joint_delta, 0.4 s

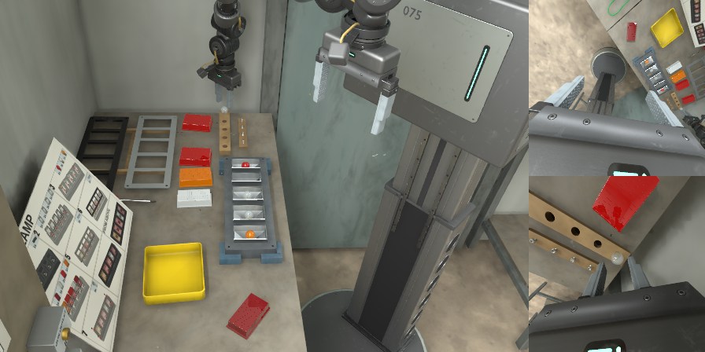R joints 3 82 -119 68 27 12 96, -31 -737 71, 0 0 -100, 8 -100 0, 39. L joints 137 -4 -97 118 -55 36 -139, 314 -39 541, 0 0 -100, 0 -100 0, 110. Torso joints 944. Base. Camera 890 315 967, -55 -51 -66, -71 70 6

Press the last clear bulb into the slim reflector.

R474451510430513511535500 L500501500501500500500500 B500500500
